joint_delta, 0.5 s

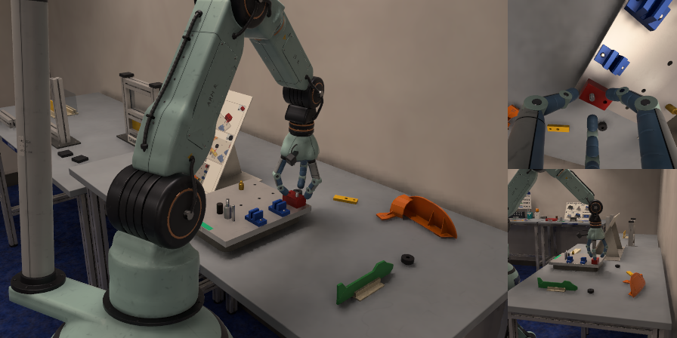R joints 8 21 105 4 44 -78, 462 -60 86, 2 2 -100, 39 92 3, 47, tips 0 -32 147, 27 16 147, -27 16 146. Torso joints 255. Base. Camera -623 -450 612, 84 39 -38, 43 -90 1

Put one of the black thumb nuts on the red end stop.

R448613290473593436500t500500500i500500500m500500500 B500500500
